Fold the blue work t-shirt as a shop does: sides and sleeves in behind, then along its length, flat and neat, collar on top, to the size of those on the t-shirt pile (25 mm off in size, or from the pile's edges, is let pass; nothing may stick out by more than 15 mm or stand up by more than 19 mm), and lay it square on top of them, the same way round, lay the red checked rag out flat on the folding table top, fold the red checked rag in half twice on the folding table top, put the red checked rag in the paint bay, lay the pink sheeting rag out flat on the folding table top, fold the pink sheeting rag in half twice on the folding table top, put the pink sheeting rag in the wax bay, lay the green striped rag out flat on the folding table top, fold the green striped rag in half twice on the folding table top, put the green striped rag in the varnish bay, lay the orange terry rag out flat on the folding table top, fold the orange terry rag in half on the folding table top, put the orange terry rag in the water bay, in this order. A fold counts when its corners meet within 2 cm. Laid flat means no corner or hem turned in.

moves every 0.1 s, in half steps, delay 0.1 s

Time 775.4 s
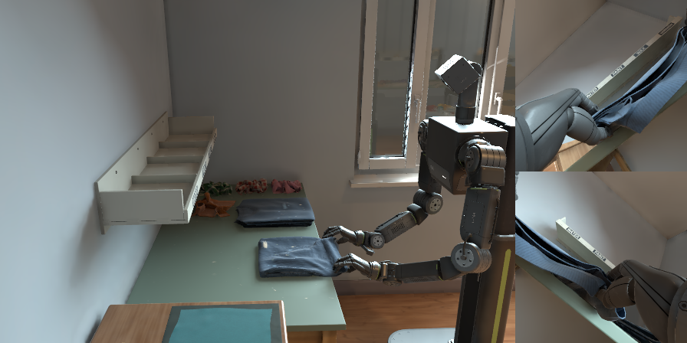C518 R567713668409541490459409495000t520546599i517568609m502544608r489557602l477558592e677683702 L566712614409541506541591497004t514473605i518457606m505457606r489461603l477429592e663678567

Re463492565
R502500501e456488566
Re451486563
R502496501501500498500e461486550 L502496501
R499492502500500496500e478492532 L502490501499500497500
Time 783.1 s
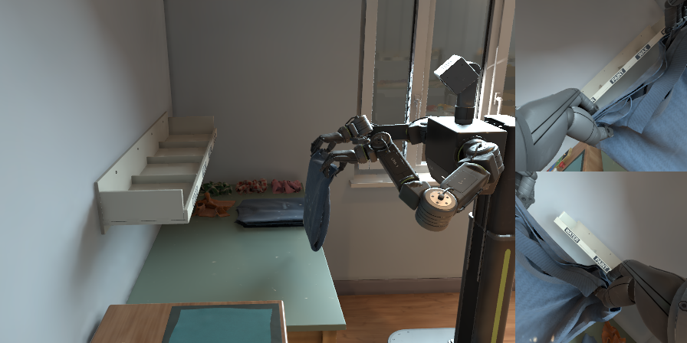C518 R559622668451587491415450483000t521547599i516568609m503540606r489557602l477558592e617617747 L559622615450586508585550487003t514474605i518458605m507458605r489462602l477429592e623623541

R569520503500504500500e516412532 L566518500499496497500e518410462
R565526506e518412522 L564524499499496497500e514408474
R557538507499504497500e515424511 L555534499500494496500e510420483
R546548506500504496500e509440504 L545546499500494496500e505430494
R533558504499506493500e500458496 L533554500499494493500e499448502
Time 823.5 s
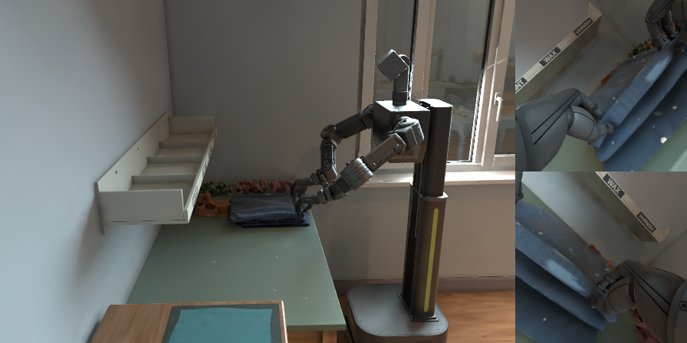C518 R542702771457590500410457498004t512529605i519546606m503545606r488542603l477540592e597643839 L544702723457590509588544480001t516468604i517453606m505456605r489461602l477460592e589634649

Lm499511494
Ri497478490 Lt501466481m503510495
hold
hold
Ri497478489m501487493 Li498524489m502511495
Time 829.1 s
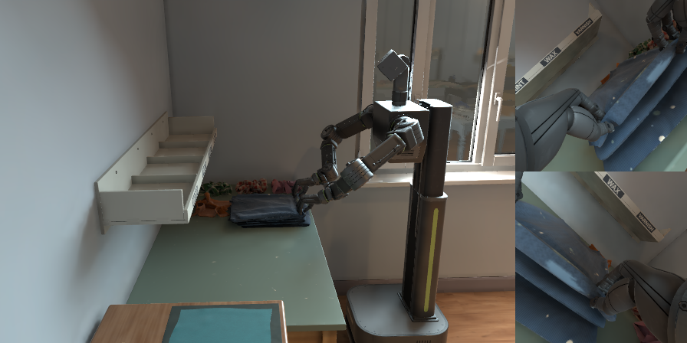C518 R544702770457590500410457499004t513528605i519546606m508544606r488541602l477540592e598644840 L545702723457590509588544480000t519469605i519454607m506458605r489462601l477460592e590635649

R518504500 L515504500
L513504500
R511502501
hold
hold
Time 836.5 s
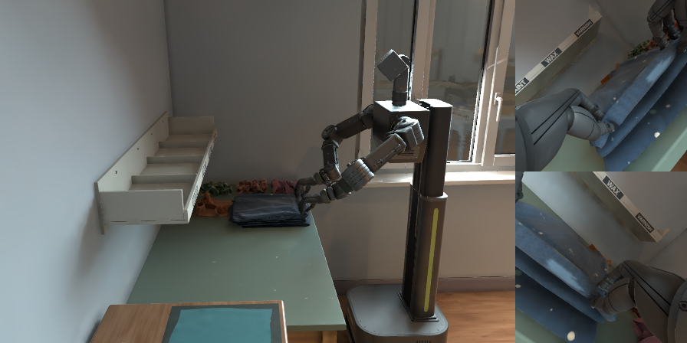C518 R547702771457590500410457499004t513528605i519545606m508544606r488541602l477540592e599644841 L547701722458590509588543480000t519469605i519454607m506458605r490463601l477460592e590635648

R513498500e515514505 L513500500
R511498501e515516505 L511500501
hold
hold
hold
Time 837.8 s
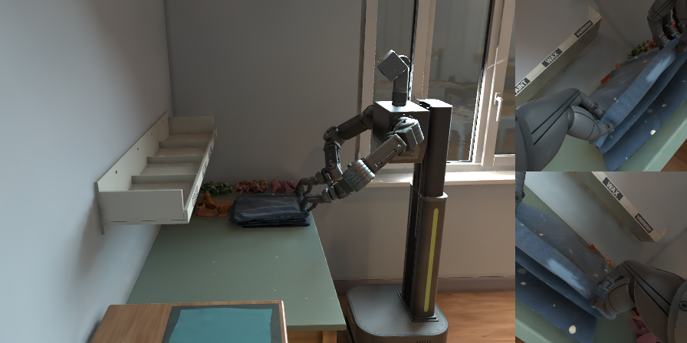C518 R549701771457590500410457499013t513528604i518553606m504554606r488553604l474555594e601646842 L549701723458590509588543480011t516471604i518447606m504447606r489448603l474445594e591635648

Rt500485500m499511499r501509499 Lt498516500i499488499m500489499r501489499
Rt500495500i500504500m499504500r501506499l502504499 Lt500505500i500496499l501495499
Rl501503499 Lm500499500
Rt500501500 Lm500501500
Rt500501500i500499500 Lt500499500
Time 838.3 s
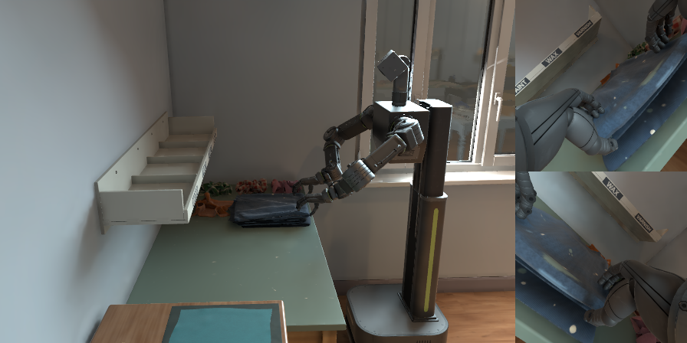C518 R549701771457590500410457499045t513511605i518568605m503568605r490569602l477570592e601646842 L549701723458590509588543480045t513489604i518432605m503433605r490432602l476431592e591635648

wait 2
R504496500 L504496500
R507492499e508504502 L507492499
R510486498499500497500e509502504 L509484500499498497500e504498495
R514478498500500491500 L513478501498494490500
R514472498500500482500 L514472502497492483500
R512466499500500476500 L510468502496490476500
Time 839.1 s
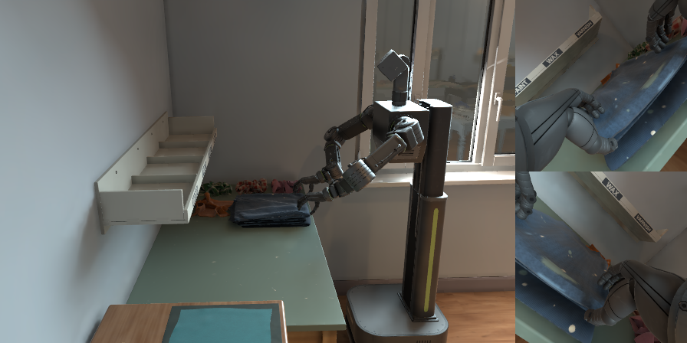C518 R550699770460592500408460499045t513511605i518568605m503568605r490569602l477570592e602646843 L550699723460592508590540482045t513489604i518432605m503433605r490432602l476431592e591634647

R502462501500500471500 L504462502494488471500
R495458502499500469500 L495456502495488469500
R487454500500500467500 L486452502496488467500
R478450501500500467500 L479450501496488467500
R470452499500500467500 L471452500496488467500e474444512
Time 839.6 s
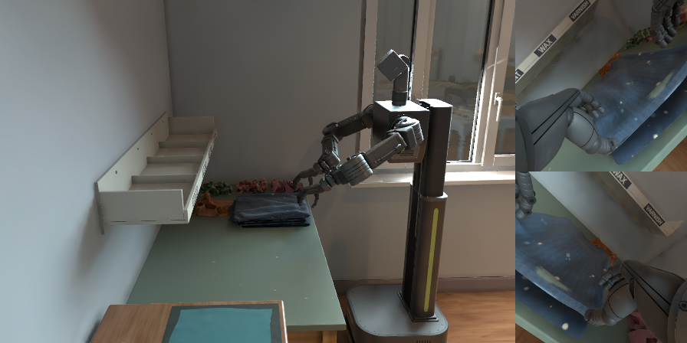C518 R550691771480598500402480499045t513511605i518568605m503568605r490569602l477570592e598639844 L550691723480598502597520489044t513489604i518432605m503433605r490432602l476431592e587627648

R462456500499500469500e462448491 L463458498496488467500
R456464499501500470500e458442487 L455464497496490470500
R450470499500500471500e456438482 L449470492497490472500
R448476498498500475500e458442476 L444474487498492475500
R446480497499500478500e460444472 L442478486499492478500
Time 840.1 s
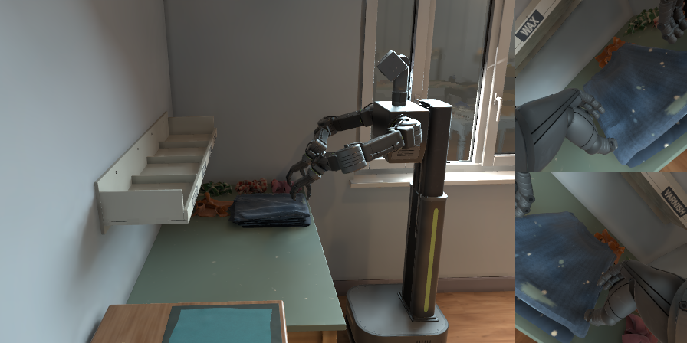C518 R542684771502600500400502499045t513511605i518568605m503568605r490569602l477570592e590627841 L542684722502600499600498496044t513489604i518432605m503433605r490432602l476431592e583617651

R444482496500500482500e466454473 L441482484500494482500
R444486496500500485500e469468468 L442486482500494485500
R446488497499500488500e473480468 L447490482501496489500
R453492498500500491500 L452492484502496492500
R461494497501500494500 L462496487501498494500
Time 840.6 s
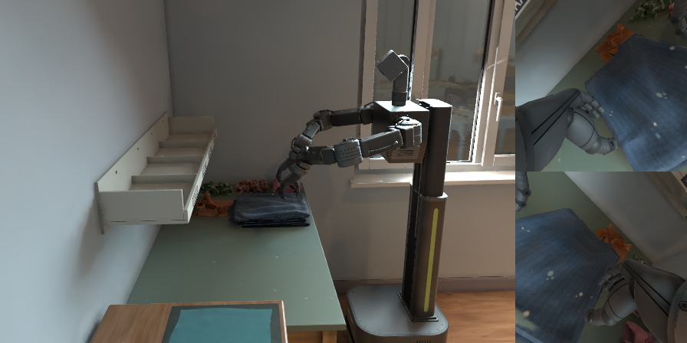C518 R531681770515599500401515499045t513511605i518568605m503568605r490569602l477570592e584621835 L530681718515599500599485500044t513489604i518432605m503433605r490432602l476431592e581614653

R472498498 L472498489500498496500
R481498498501500498500 L484498492
hold
L499498497
hold
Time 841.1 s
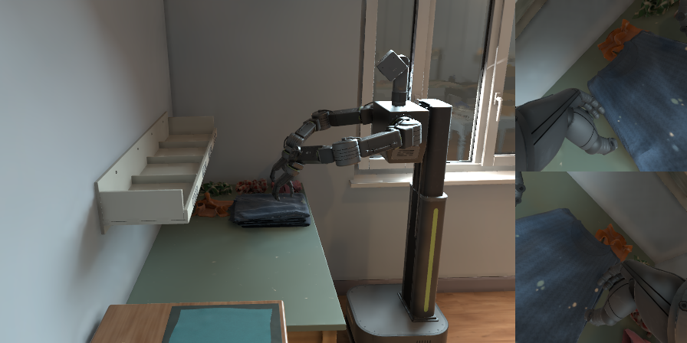C518 R526681769517598500402517499045t513511605i518568605m503568605r490569602l477570592e582620833 L526681717518598500598482501044t513489604i518432605m503433605r490432602l476431592e581614654

hold
hold
B503500500
B510500500
B521500500
B531500501
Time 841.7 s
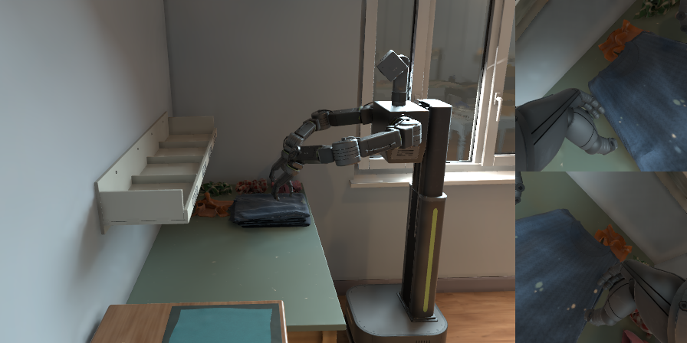C518 R522680769517599500401517499045t513511605i518568605m503568605r490569602l477570592e578620832 L522680716517599500599483501044t513489604i518432605m503433605r490432602l476431592e576614654

B540500501
B546500501
B549501501
B548501501
B544500501
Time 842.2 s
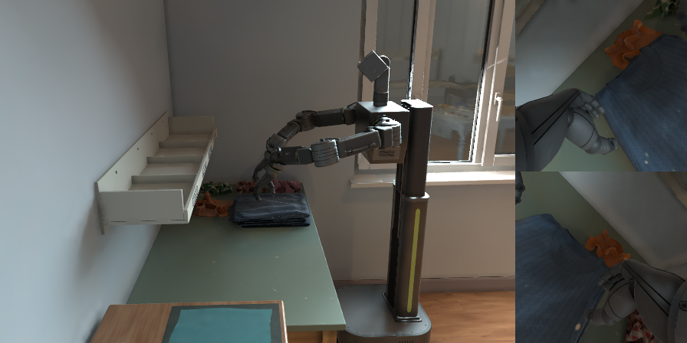C518 R500681769517598500402517499045t513511605i518568605m503568605r490569602l477570592e554620832 L500681716517598500598483502044t513489604i518432605m503433605r490432602l476431592e553614653

B539500501
B531500500
B520500500
B509500500
hold
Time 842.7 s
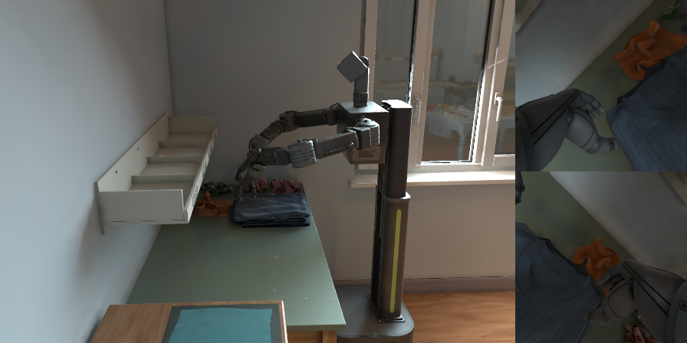C518 R483681768518598500402518498045t513511605i518568605m503568605r490569602l477570592e540620832 L483681715518598500598482502044t513489604i518432605m503433605r490432602l476431592e540614653

hold
hold
hold
R495502502501500503500 L496502500501500503500
R496500505500500509500 L496502500500500509500
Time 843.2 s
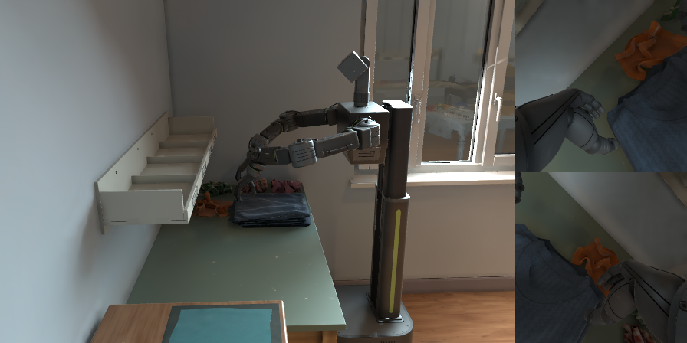C518 R483681768517599500401517498045t513511605i518568605m503568605r490569602l477570592e540620832 L484681715517599500599483502044t513489604i518432605m503433605r490432602l476431592e539614653

R492500512500500515500 L496504500500500515500
R486504516499500522500 L491508500499500522500
R476510522501500527500 L485516500501500527500
R471518524500500533500 L482520500500500533500
R471522524499500535500 L482526500501502536500
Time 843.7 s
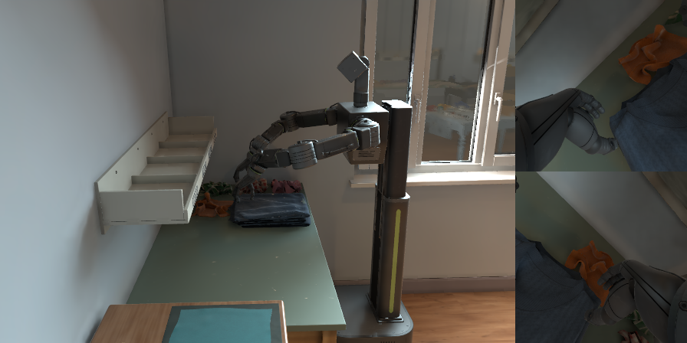C518 R479682772502600500400502498045t513511605i518568605m503568605r490569602l477570592e542622834 L480683715502600500600498502044t513489604i518432605m503433605r490432602l476431592e540617652

R473526520500500538500 L484530501500502538500
R479532517500500538500 L487536500500502538500
R482538514501502536500 L489542499501500536500
R489544510498500532500 L493546501501502531500e507544508
R494548504499500526500e511540494 L497546501501502527500e506542511
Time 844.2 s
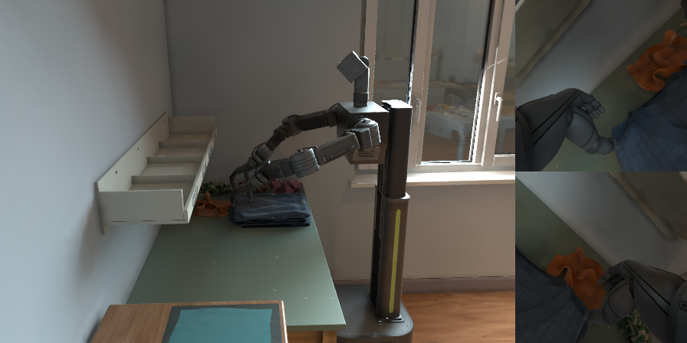C518 R473688775479598500402479499045t513511605i518568605m503568605r490569602l477570592e546630836 L477690715479598499598521501044t513489604i518432605m503433605r490432602l476431592e542626653

R497546501500500520500e509534491 L500542500500502520500
R501540498500500515500e506530487 L503536499500500515500
R503532499 L503528499
R503522499499500506500 L504520502501500507500
hold
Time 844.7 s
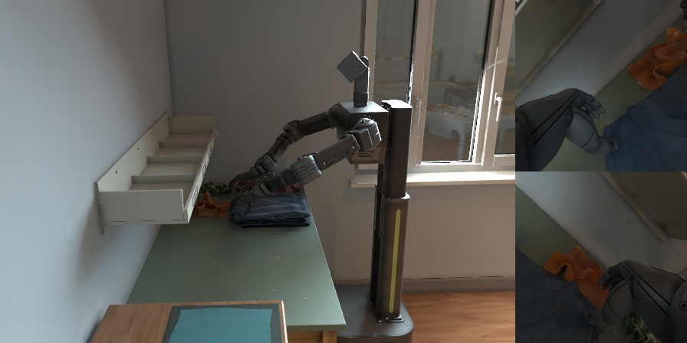C518 R472697775468595500405468499045t513511605i518568605m503568605r490569602l477570592e548636835 L476698715467595499595533500044t513489604i518432605m503433605r490432602l476431592e543631654

R503504499501500503500 L502504501
hold
hold
hold
hold
R502500501 L503500499
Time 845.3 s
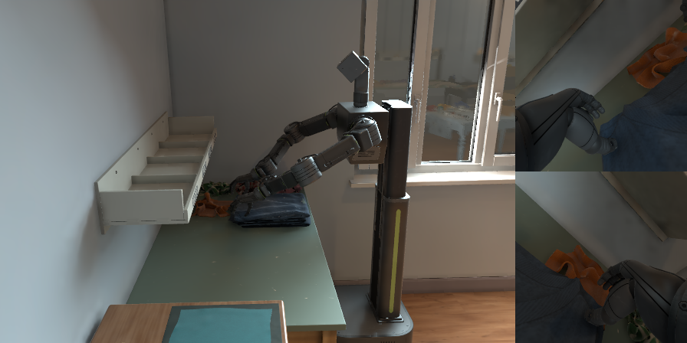C518 R472698775466594500406466499045t513511605i518568605m503568605r490569602l477570592e548637835 L476699715466594500594534500044t512489604i518432605m503433605r490432602l476431592e543632654

hold
R502502501 L503502499
hold
R503502499 L502502501
R503502499 L502502501
hold
R502502501 L501502498
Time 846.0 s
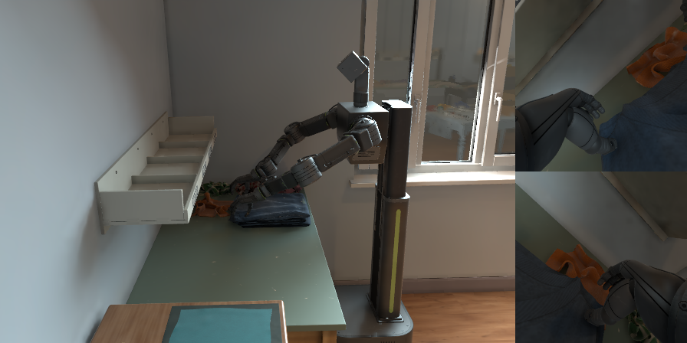C518 R473699775466594500406466499045t513511605i518568605m503568605r490569602l477570592e548637835 L476699716466594500594534500044t512489604i518432605m503433605r490432602l476431592e544632655

R500502500 L501502498
hold
Lt501499500
hold
L502500501
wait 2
R502500501
L500500500
R500502500t499500499 L498502499t500500501
R497502501 L496502500
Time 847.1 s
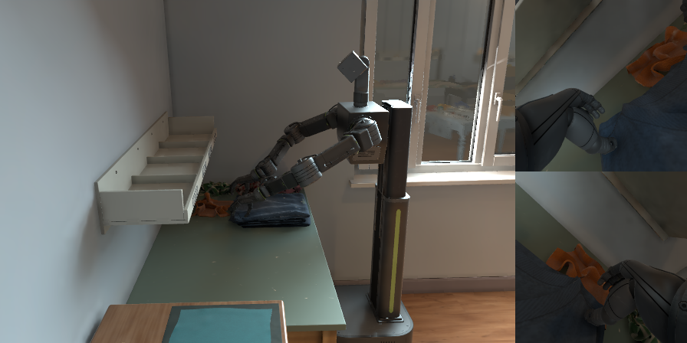C518 R472699775466594500406466499044t513511605i518568605m503568605r490569602l477570592e548637834 L476700715466594500594534500044t513489604i518432605m503433605r490432602l476431592e544633655

R496502500 L494500499
R495500502 L492502498
R493500501 L489502499
R492500503t500501501 L489502499t500499499
R492502503 L489502499
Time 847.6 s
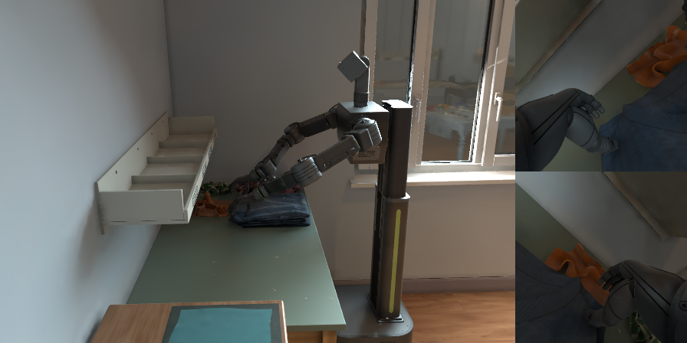C518 R471700776466594500406466499045t512511604i518568605m503568605r490569602l477570592e548637834 L474700715466594500594534500045t513490605i518432605m503433605r490432602l476431592e543633655

R495502502 L492502498
R496502500 L494500499
R497500501 L496500500t500498500
R497500501
Lt500497500
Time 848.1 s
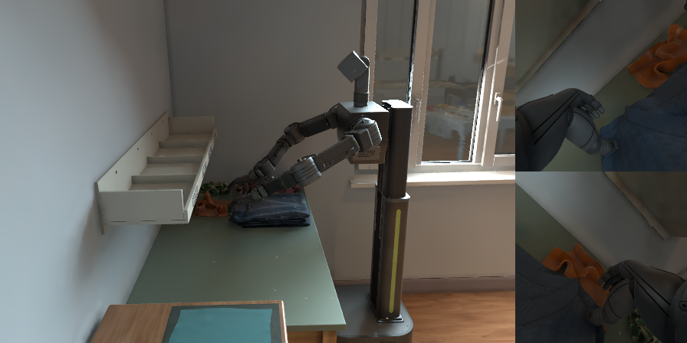C518 R470700776467594500406467499044t512512605i518568605m503568605r490569602l477570592e547637833 L473700715466594500594534500045t513490604i518432605m503433605r490432602l476431592e543633656

Rt500499500
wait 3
L500500500
L500502500
Rt500505500i500495500m500495500r500495500l500494500 L500500500500498500500t500495500i500505500m500505500r500505500l500505500
R503496499499502497500t500510500i500489500m500489500r500489500l500489500 L502496501499498497500t500490500i500511500m500510500r500511500l500510500
R503488499499502493500t500508499i500496499m501498499r500494500l500494500 L502490501499496493500t501493500i500504500m500501500r500505500l500505500
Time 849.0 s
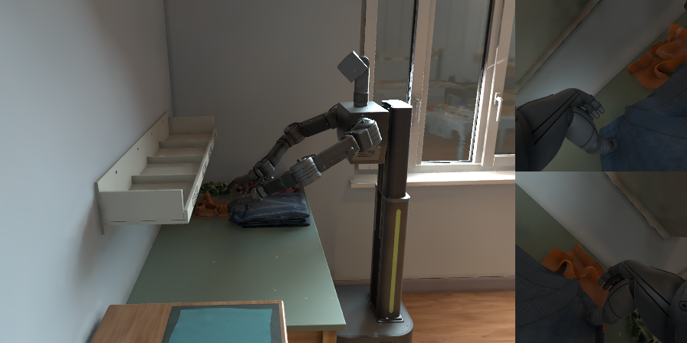C518 R470700776467594500406467499040t513513605i518565605m503566605r490566602l477567592e547637833 L472700715467594500594533501040t512487604i518434605m503435605r490434602l476433592e543633656

R502480501499504488500t500501500i500499500m500499500r500499500l500499500 L500482500501496489500t501500500i500501500m500500501r500501500l501500500
R503474499500504482500t500502500i500497500m500497500r500497500l500498500 L503476499500492485500t500498500i500503500m500503500r500503500l501503500
R504474497500506476500t501509498i500494499m500496499r500494500l500495500 L505476498500490476500t500492498i500506499m500503499r500506500l500505500
R506478496498506471500t500501500i500499500m500499500r500499500l500498500 L506480501501488470500t501478494i499512497m500506498
R509484495498506466500t500503500i500499500m500499500r500497500l500497500 L508486502503488466500t500498500i500502500m500503500r500501500l500501500
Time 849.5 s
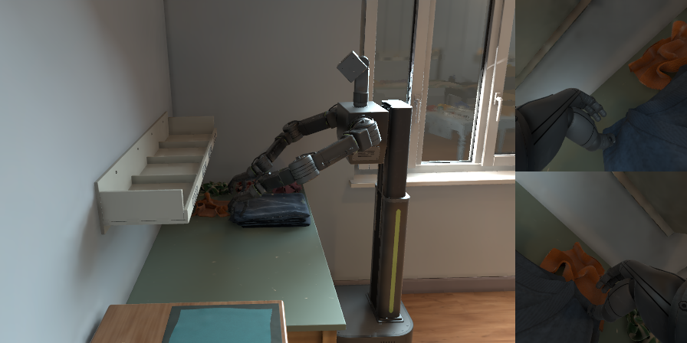C518 R470697776477597500403477502023t513523604i518557605m503559605r490557602l477559592e545633833 L473697715477597498597523505024t513478604i518443605m503441605r490443602l477441592e541629657

R511492494498506466500t501512497i500493499m500496500r500496500l500497500 L510494502503488466500t500497500i500502500m500502500r500503500l500503500
R511494494499508464500t500499500i500501500m500499500r500499500l500501500 L511496505503488466500t499510503i500496502m500499501r500498500l500499500
R514498493499508464500t501510497i500495499m500497499l500501500 L513500506504488464500m500500501e485484524
R515498492497508463500t499493502i500503501m500500501l500502500e479482475 L515500505504488464500r500498500e487486523
R515504492496506470500 L514506504504490469500e491492520
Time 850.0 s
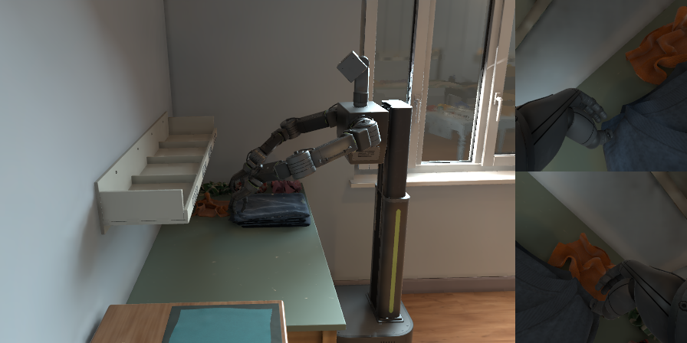C518 R473695775502600500400502507015t513529603i518555604m503557605r490557602l477559592e541629830 L475696716502600500599498514022t512477604i517444606m503442605r490443602l477441592e538625660

R511514494499504479500m500501501 L511516505503492479500e493504521
R508526497499502488500 L507524503
R504530500500500496500 L504526500
R503528499t500499500 L503522499501500498500
R503520499 L502516501
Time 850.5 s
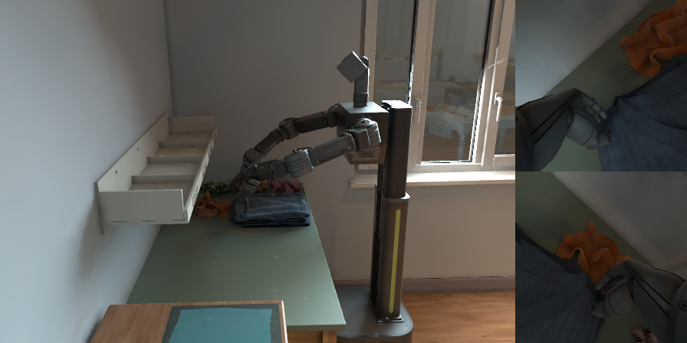C518 R475700774514599498402514509023t512522605i518557605m503557606r490557602l477559592e540630827 L477701717514599502597486519023t512478604i517443606m503443606r490443602l477441592e538627663

R503514499 L502510501
hold
hold
L503502499i501499500
hold
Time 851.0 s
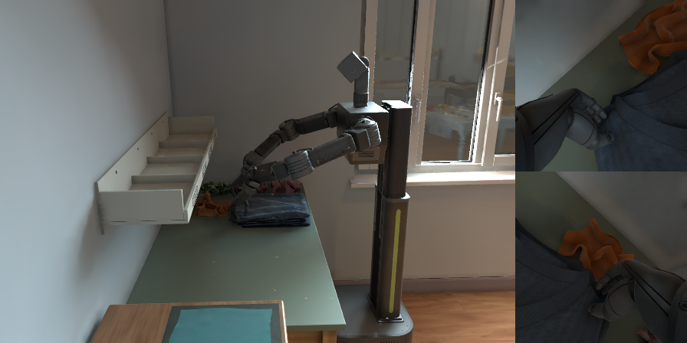C518 R475702774514599499401514509023t512522604i518557605m503557606r490557602l477559592e540631826 L477702717514599502597486518023t512479604i517443606m503443606r490443602l477441592e538628663

Rm500499499
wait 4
R503502499t501499500m500501501 Li500499499
L502502501m500500499
hold
hold
Lt500499500i500497501r500501500l500501500
Lt501493499i500501500m500501500r500504500l500504500
Lt501487497i500504500m500503500
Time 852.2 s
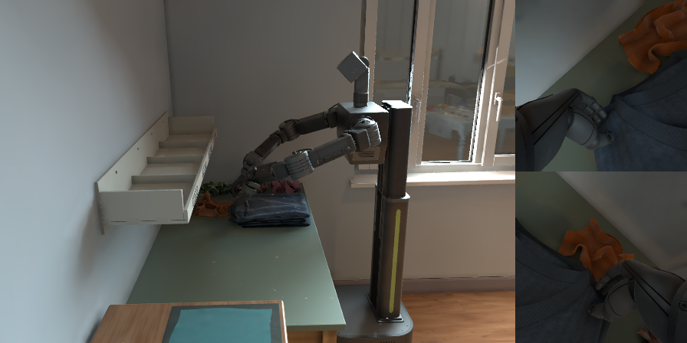C518 R475702774514599499401514509023t513521604i518557605m503557605r490557602l477559592e540631826 L477702717514599502597486518022t512477604i518442605m503443605r490444602l476442592e538628664

Lt502484495i500506499m500504499
Lt501490497r500502500l500502500
Lt500498500i500502500m500502500r500502500l500503500
Rt500501500 Lt499505502i500499501m500500501r500502500
Ri500501500 Lt499506503m500500501r500502500
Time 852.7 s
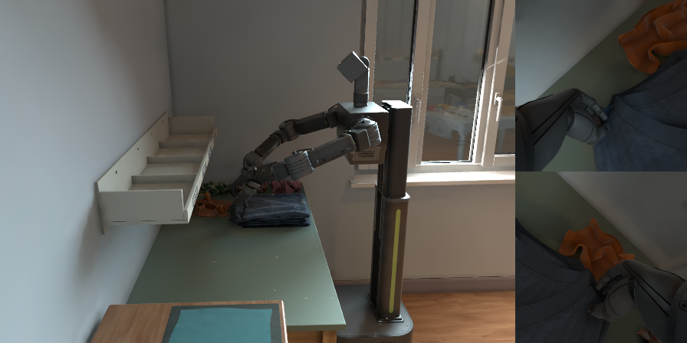C518 R475702774514599499401514509023t513522604i518557605m503557605r490557602l477559592e540631826 L477703717514599502597486518007t513467602i518447604m504447605r490448602l476447592e538628664

Rm501501500 L503500499t499505502r500502500l501502500
L503502499t500504501r500502500
R502502501 Lm500501500r500502500l500502500
hold
Rt500499500 Lt500502501i500498501
Lt500502501m500500501l500499500
Rm499500500 L503498499t500506501i500495500m500496500r500494500l500494500
Ri500500501 L503494499t500510501i500492501m500492501r500489500l500491500
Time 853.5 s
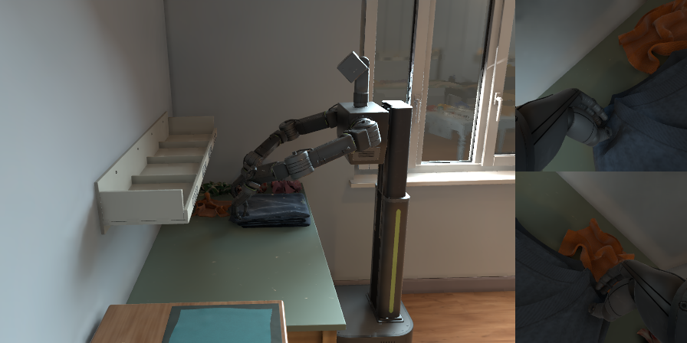C518 R475702774514599498401514509023t513521604i518557605m504557605r490557602l477559592e540631826 L478702717514599502597486518015t513474604i518446605m504446605r490448602l476446592e538628664

L503488499t500512500i500491500m500491500r500491500l500490500
L503482499t499510500i500492500m500493500r500491500l501491500
L503478499t500505500i500494500
Ri500501500 L506478501i500498500l500497500
L512484503
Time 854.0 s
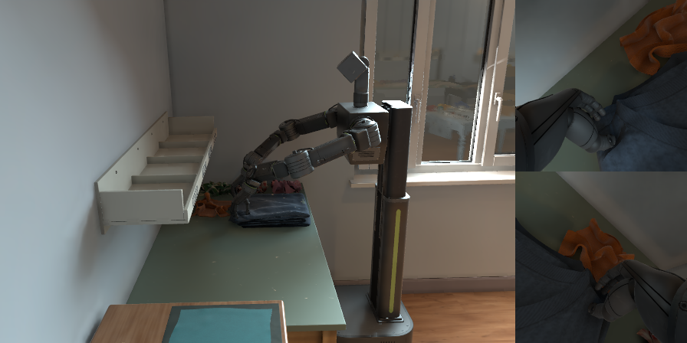C518 R475702774514599498401514509023t513521604i518557606m503557605r490557602l477559592e540631826 L478700717514599502597486518035t513484604i518436605m503437605r490437602l477436592e538627662

Rm500501501 L512496503i500501500
Rt500500501i500501500 L510510502
L506518501
Ri500501499 L504522500
Rt501501500 L502518501
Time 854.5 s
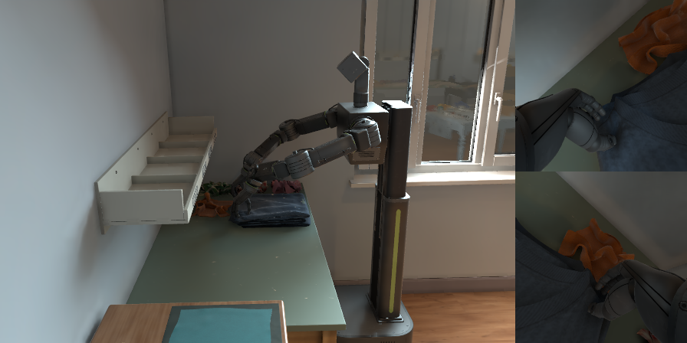C518 R475702774514599498401514509023t512521605i518557605m503557605r490557602l477559592e540631826 L479702717514599502597486518035t513484604i518437605m503437605r490437602l477436592e538628662

L502514501
L502508501
Ri500500501 L503506499
Rt500500499m500501500 Lt500499500
Rt500499499
Li500500501
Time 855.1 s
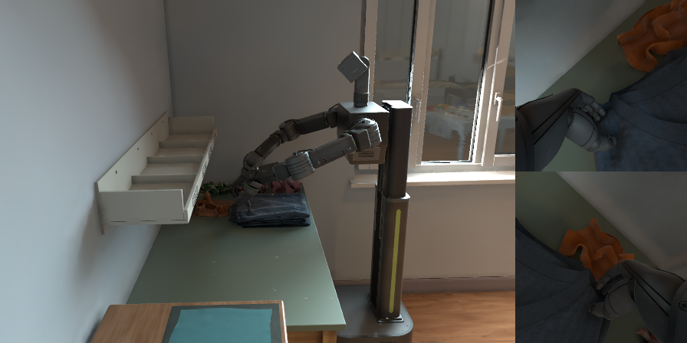C518 R475702774514599498401514509023t513522604i518557605m503557605r490557602l477559592e540631826 L479702717513599502597486518034t513484604i518438605m503438605r490437602l477436592e538629663

hold
hold
hold
L503504499t499499500m500499501
L503502499
Rm501501500
Rt500500501 Li500499500
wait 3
Rm499501501
Li501499500
R503502499t500506500i500495500m499496500r500495500l500495500 Lt500495500i500505500m500505500r500505500l500504500
R504502500m500495500 L504504500
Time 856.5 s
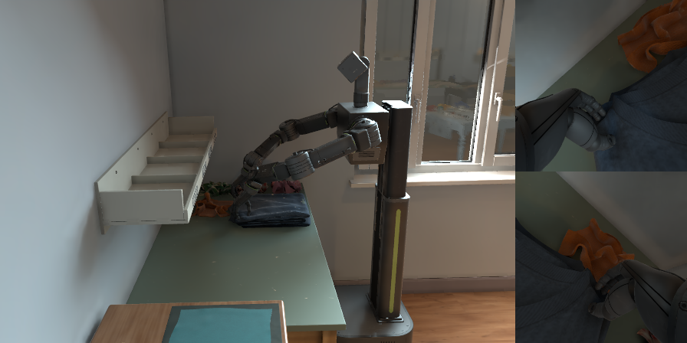C518 R475702774514599498401514509020t512523605i518555606m503556605r490555602l477557592e540631826 L479702717514599502597486518030t512482605i518439605m503439606r490439602l477438592e538629663

R506500501t500507500i500494500m500495500r500495500l500495500 Lt500495500m500506500r500505500l500504500
R509500500t500507499i500494500m500495500r500495500l500495500 L508502502t500495500i500506500m500506500r500505500l500504500
R509500500t500507499i500494500m500495500r500495500l500495500 Lt500495500i500506500m500506500r500505500l500505500
R509500500t500507500i500494500m500495500r500495500l500495500 L509502500t500495500i500506500m500506500r500505500l500506500
Ri500493500m500495500r500494500l500495500 Lt500495500i500507500m500506500r500505500l501506500
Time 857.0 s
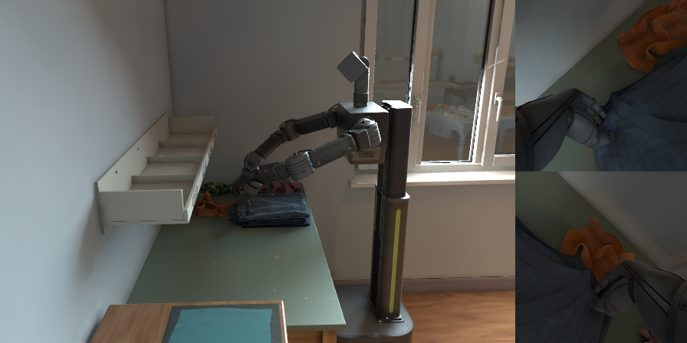C518 R476702774514599498401514509004t513531605i518548606m503548606r490548602l477549592e541631827 L480702717514599502597486518016t512475605i518445606m503448606r490447602l476445592e538629662

Rt500506500i500493499m500494500r500494500l500495500 Lt500495500i500507500m500506500r500505500l501506500
Rt500508499i500492498m500494499r500494500l500495500 L504502500t500494499i500507499m500506499r500505500l500506500
Rt500509499i500493498m500494500r500494500l500495500 Lt500494499i500508499m500506499r500505500l500506500
Rt500505499i500497499m500494500l500494500 Lt500494499i500507499m500506499r500505500l500506500
Rt500506498m500497499 Lt500495500i500506500m500505500r500505500l500506500
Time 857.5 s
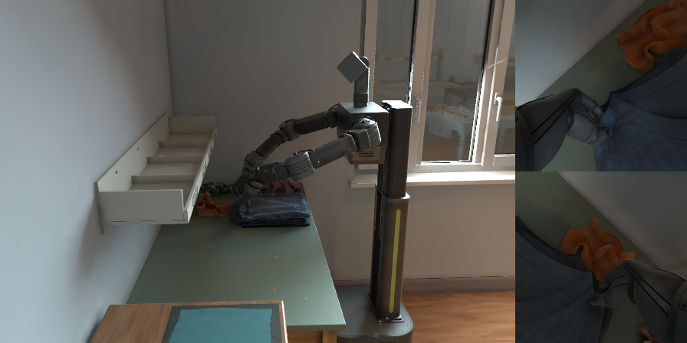C518 R476702774514599498401514509000t513533606i519544606m503542607r490539603l476541592e541631827 L480703717514599502597486518003t512471605i518454606m503456605r490454602l477454592e538629662

Rt501520494i498488496m501494497r500498499 Lt500495500i500506499m500505500r500506500l500506499
Rt504534485i497482492m501491495 Lt500493500i500507499m500506500r500506500l500505499
Rt506543476i497477488m501488493 Lt501492498m500503499r500505500
Lt502477491i498513495m501507496
Lt505464482i497520491m501511494
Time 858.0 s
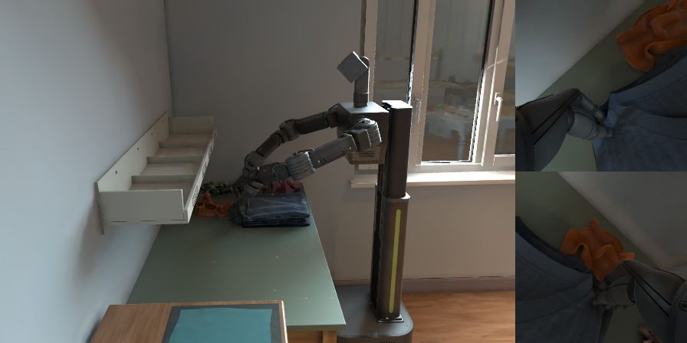C518 R477702774514599498401514509000t512536606i519544606m504542606r489538602l477540592e541631827 L480702717514599502597486518000t512470606i517458606m504458606r489461603l476460591e538629662

Rt506540477 Lt506460478i497522489m501513493
hold
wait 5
R500498500 L500498500
R500496500 L500494500
R497490501 L497490501
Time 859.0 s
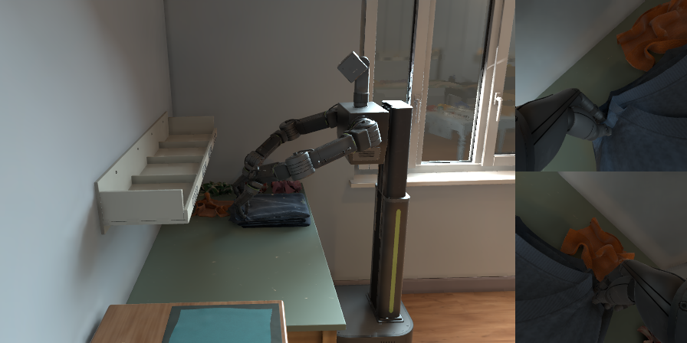C518 R477702774514599498401514509000t513536606i519544606m505542606r489538602l477540592e541631827 L480702717514599502597486518000t512470606i518458605m504458607r489461603l476460591e538628662

R496486500 L496486500
R496484500 L494482499
R496484500 L494482499
R498486499 L496484498
R498488499 L496488498
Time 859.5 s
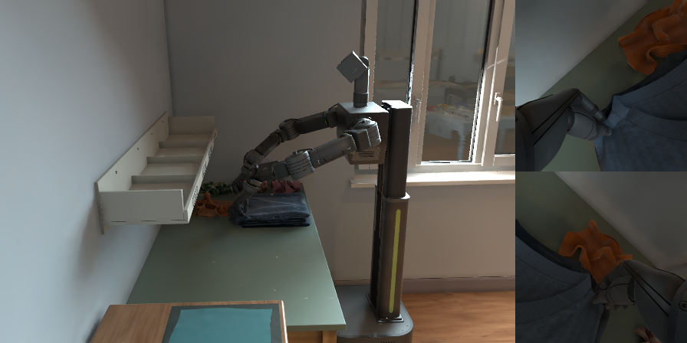C518 R475699774514599499401514509000t513536605i519544606m505542606r489538602l477540592e540630827 L479699717514599502597486518000t512470606i518458605m504458607r489462603l476460591e538627662

hold
hold
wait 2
R500496500
R500494500 L500494500
R499492502 L497492501
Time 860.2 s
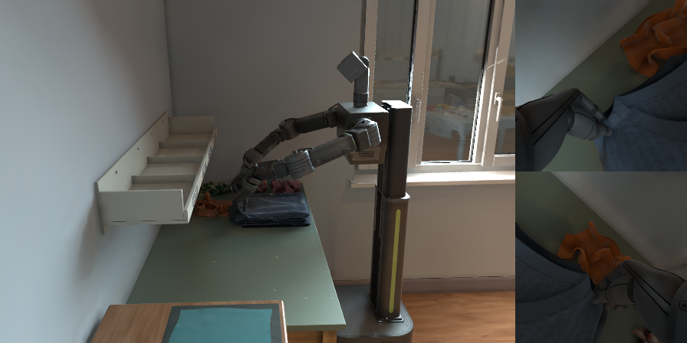C518 R475698774514599498401514509000t513536605i519544606m505542606r489538602l477540592e540630827 L478698717514599502597486518000t512470606i518458605m504458607r489462603l476460591e538627662

R499490502 L495488502
R498488504 L493488501
R496488505 L490488502
R493492506499498497500 L487492500501504498500
R491500505499498493500 L484498501502506496500
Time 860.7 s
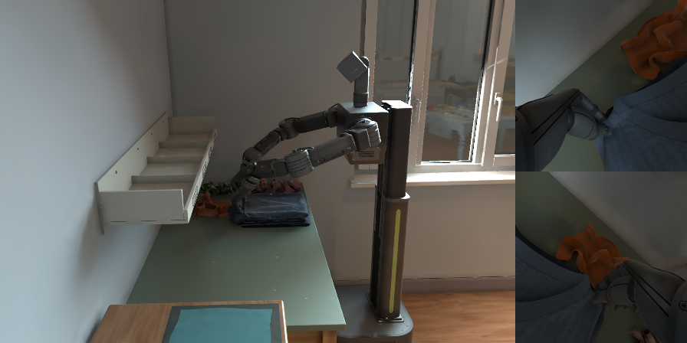C518 R474696774514599498401514509000t513536605i519544606m505542606r489538602l477540592e540629827 L477696718514599502597486518000t512469606i518458605m504458607r490462603l476460591e537626663

R492506503500496491500 L487506500502510492500
R491510500499494488500 L487512500501512489500
R494510499499492488500 L491514500501512487500
R496510500498494490500 L493512501502510490500
R497508501499496493500 L496508500502508492500
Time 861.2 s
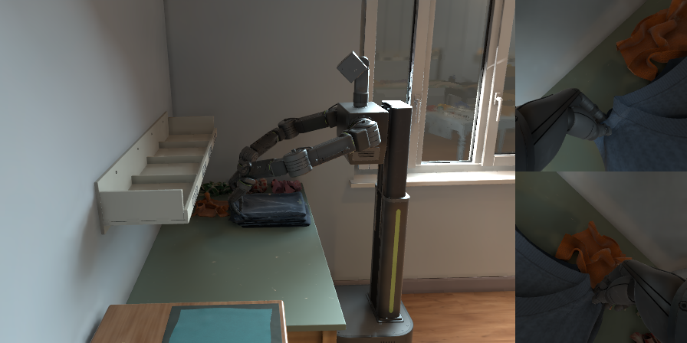C518 R472698775522598498403522505000t513536605i519544606m505542606r489538602l477540592e539629824 L474698718521598502597479511000t512469606i518458605m504458607r490462603l476460591e536627666

R500506500500498496500 L498506499
R500504500 L500504500501504498500
R502502501501498498500
R502500501
L501498498
